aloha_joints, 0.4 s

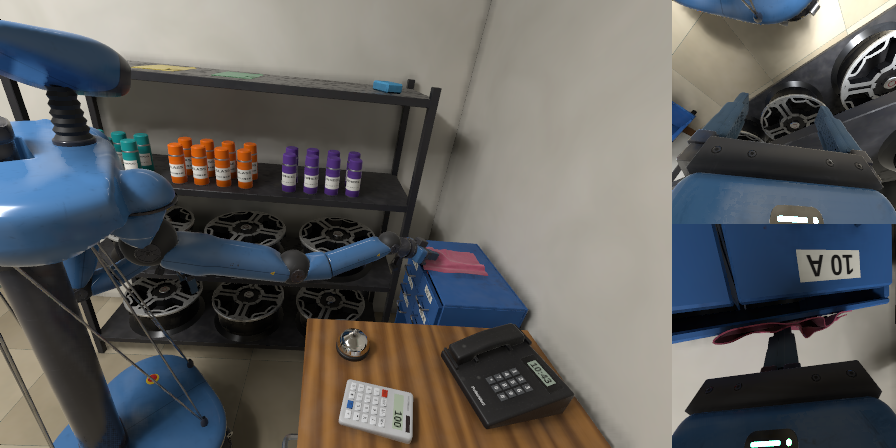R joints 22 61 40 -1 -34 1, 875 -543 909, 85 -36 -38, 39 92 0, 0. L joints -1 -25 134 0 -101 1, 302 212 609, 14 0 -99, 0 100 0, 94. Torso joints 444. Camera -105 -918 1513, 67 58 -47, 69 -72 9
[-0.018, -0.441, 2.337, -0.002, -1.759, 0.018, 1.00, 0.389, 1.073, 0.700, -0.012, -0.597, 0.012, 0.00, 0.444]

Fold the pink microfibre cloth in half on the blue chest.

[-0.020, -0.439, 2.336, -0.003, -1.761, 0.019, 1.00, 0.396, 1.152, 0.531, -0.002, -0.513, 0.000, 0.00, 0.444]
